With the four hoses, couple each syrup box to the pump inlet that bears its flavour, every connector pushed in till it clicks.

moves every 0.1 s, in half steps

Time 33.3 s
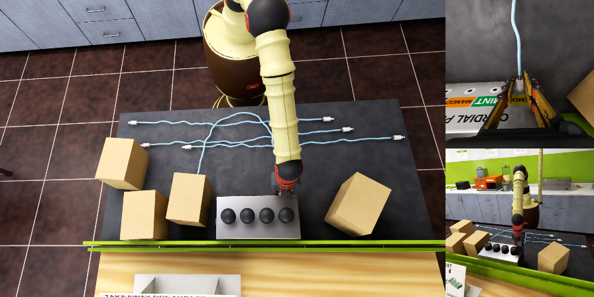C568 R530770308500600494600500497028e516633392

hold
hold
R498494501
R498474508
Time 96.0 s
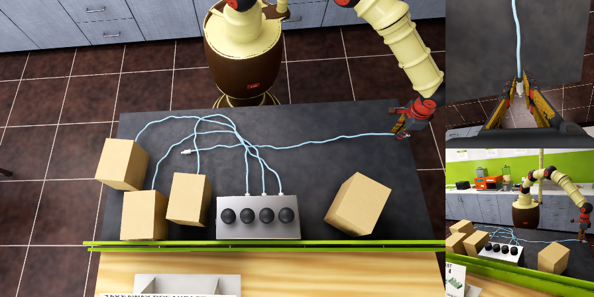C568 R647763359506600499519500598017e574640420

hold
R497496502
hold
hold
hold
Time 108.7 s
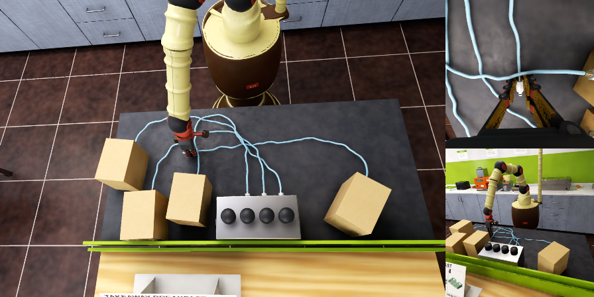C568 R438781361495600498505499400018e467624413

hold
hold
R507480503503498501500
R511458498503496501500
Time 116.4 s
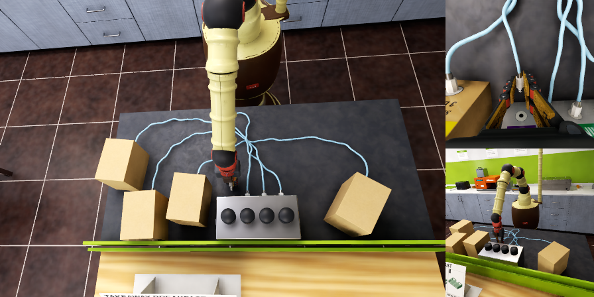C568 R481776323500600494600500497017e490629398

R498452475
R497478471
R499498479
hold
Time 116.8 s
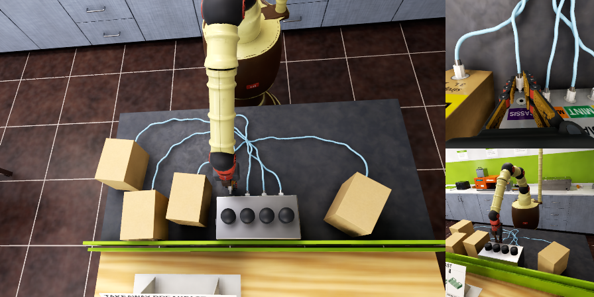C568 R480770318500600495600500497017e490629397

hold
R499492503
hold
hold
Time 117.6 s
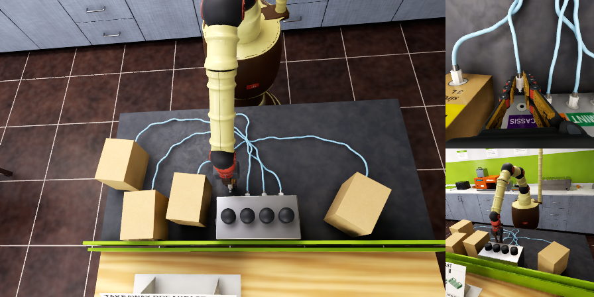C568 R480774321500600494600500497017e490629397

R503534505
R504530499500500500515
R502514499500500500507
R501502502
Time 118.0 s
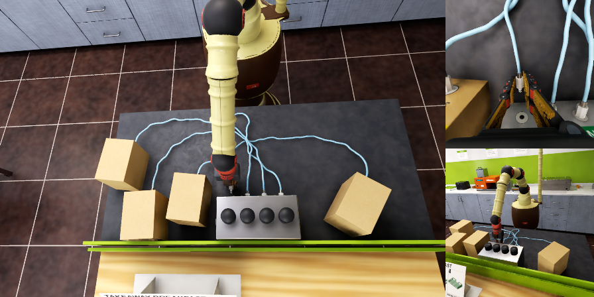C568 R480780321500600495600500497017e489633395

hold
hold
hold
hold
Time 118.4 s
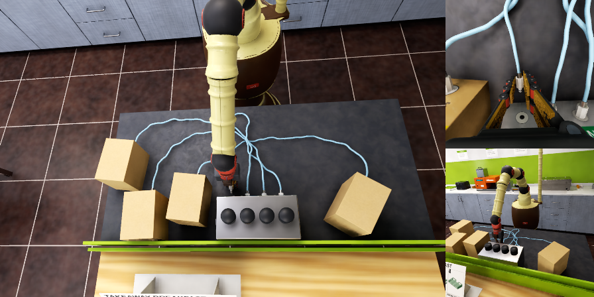C568 R480780321500600495600500497020e489633395

hold
hold
hold
hold
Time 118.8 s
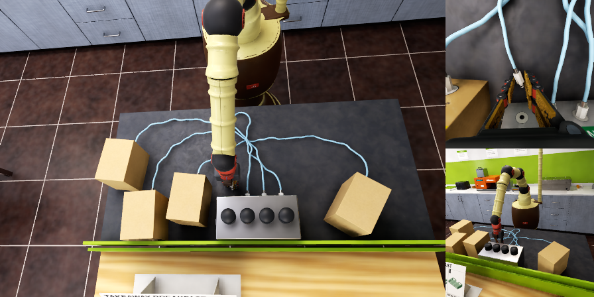C568 R480780321500600495600500497024e489633395

hold
R501496502498500501510
hold
hold
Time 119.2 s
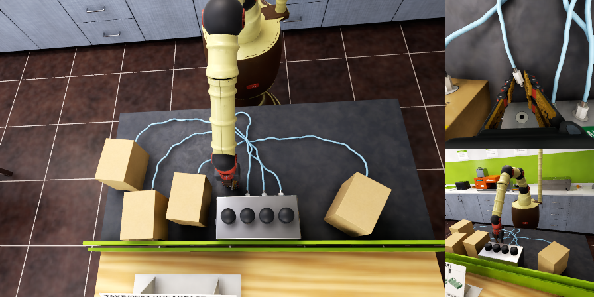C568 R480780321500600494600500497024e490633395

hold
hold
hold
R499496506500496500500
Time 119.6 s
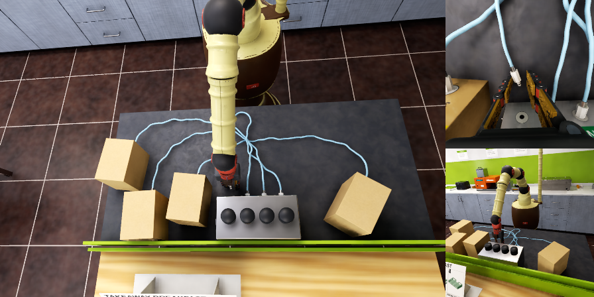C568 R480780321500600494600500497034e490633395

R498496511500486500500
R495494518500476500500
R492492524500468500500
R491490527500466500500
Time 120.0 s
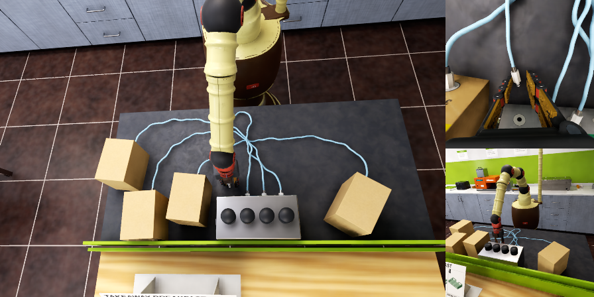C568 R479780324501600494599500512034e489631397

R494492523500470500500
R495494515500480500500
R499494506
R501496504500498500500
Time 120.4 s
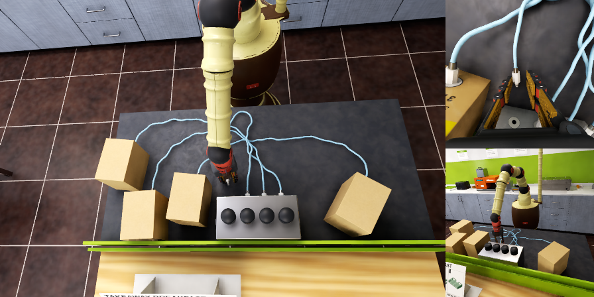C568 R478779327502600494596500527034e488630398

R501496502
hold
hold
hold
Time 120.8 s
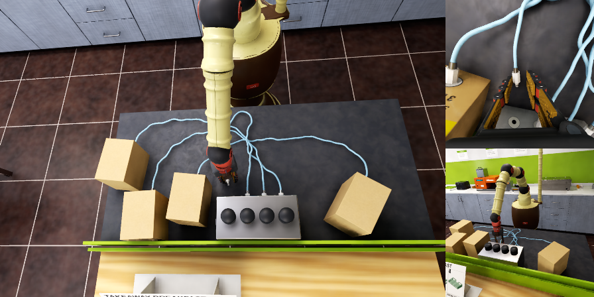C568 R478779327502600494596500527034e488630398

R499478503500500500505
R498462504
R488454515
R478462529500498500500
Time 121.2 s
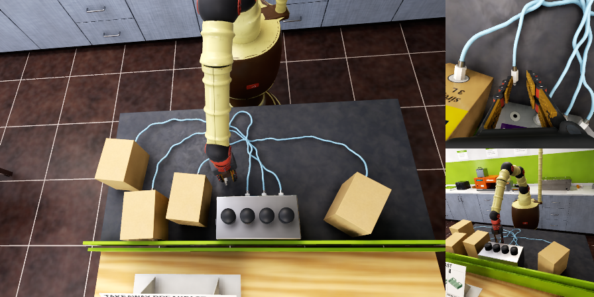C568 R477774328502600494596500527034e487626401

R475470531500498500505
R480480528
R489490517502500499497
hold
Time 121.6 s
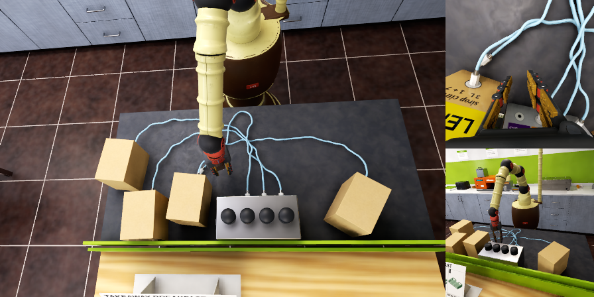C568 R472770333502600494596499528036e485622405

R501498502
hold
hold
hold
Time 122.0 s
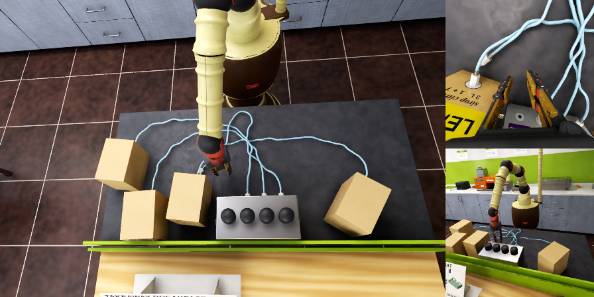C568 R472770333502600495596499528036e485622405

R498496504498510501492
R494498506497522502500
R489500505496536501500
R484502505494546502500
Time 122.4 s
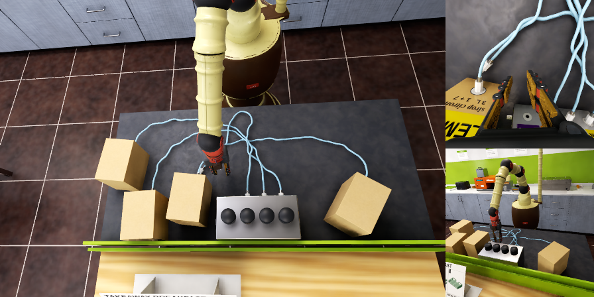C568 R470770333501600492600500510035e485621406

R480502506494554502500
R479502511493558504500
R476500511493558507500
R473500510495556510500
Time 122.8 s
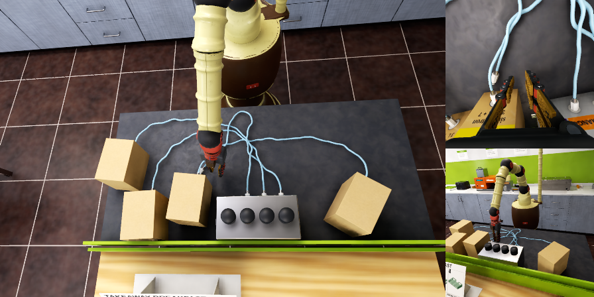C568 R465771335493599489595503469028e484621407

R471500510498552516500
R471500510501546521500
R477500508503534519500
R483500507505520516500
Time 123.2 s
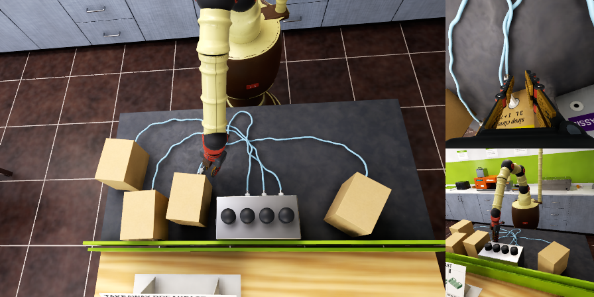C568 R460772336479598494581514444028e486623406

R490500507504510509500
hold
hold
hold
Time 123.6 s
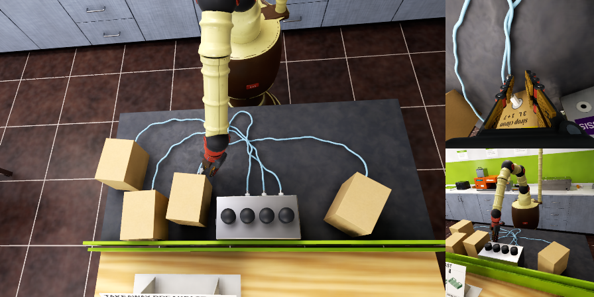C568 R459773337476597496579517442028e487624405

R497502502500500500504
R492506503
R487504509
R482498512500500500500
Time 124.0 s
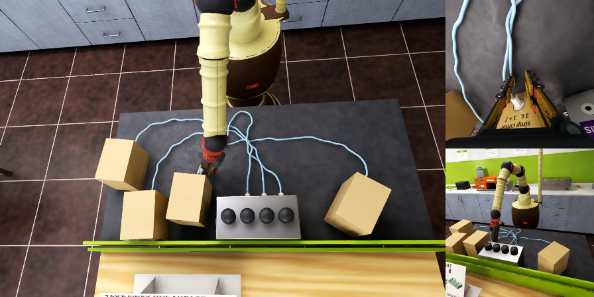C568 R457774337476597496579517442028e486625405

R481496515502500499500
R484496515
R487498516
R488496515
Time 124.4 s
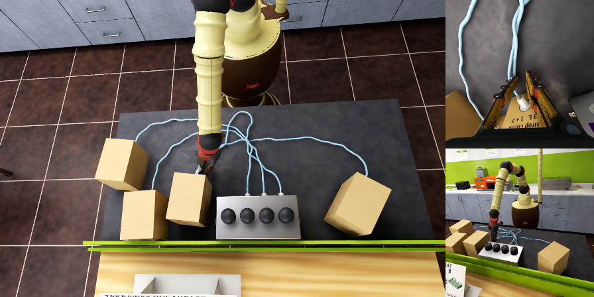C568 R453774340477597496580517442030e484624406

R493496512
R497496507
hold
hold
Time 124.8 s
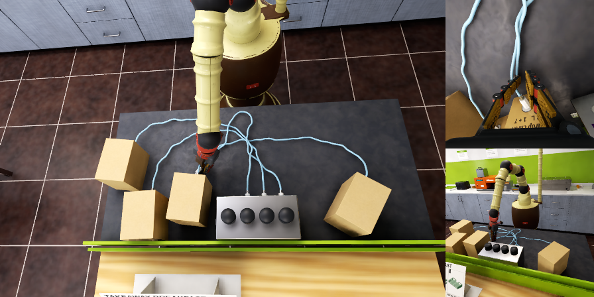C568 R452774341477597497580517442029e483624406

R522494493
R547490488499502498500
R576470496496512491500
R599448512493522483496
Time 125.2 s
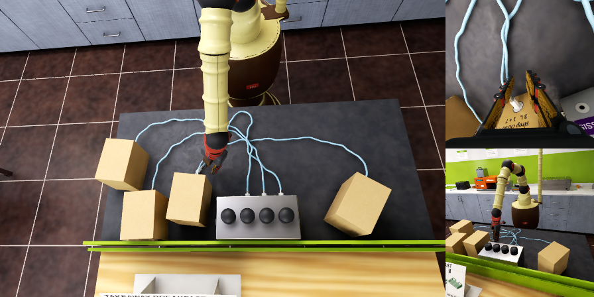C568 R463771339480598496577513437032e487622407

R615436530489534479500
R626442547490540478500
R632464555493544483506
R634484558498546487500
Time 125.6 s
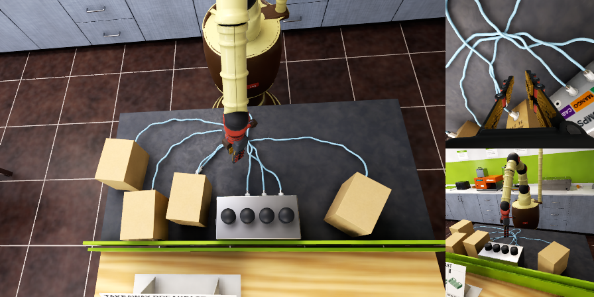C568 R489761348491599493557500418028e497611418

R638500558502548492500
R639504555503548493500
R637506556501546494500
R632508559501546494500
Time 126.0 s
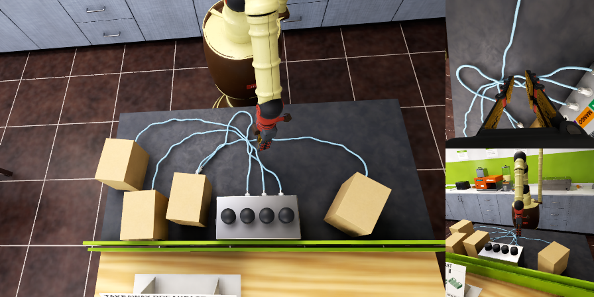C568 R517763359492600497527499404028e510609422

R619506558501544494500
R602504553503538493500
R575502542501528494500
R549500528502520496500
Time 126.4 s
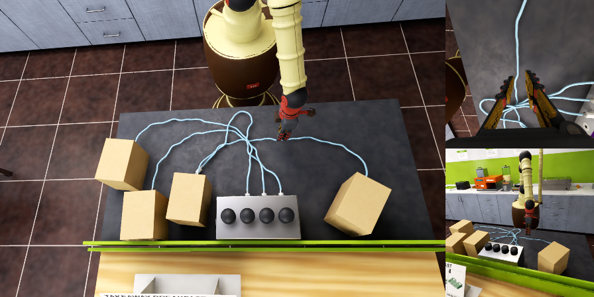C568 R537764369493600499503499400028e520609426

R524498515
R508496505501504497500
hold
hold
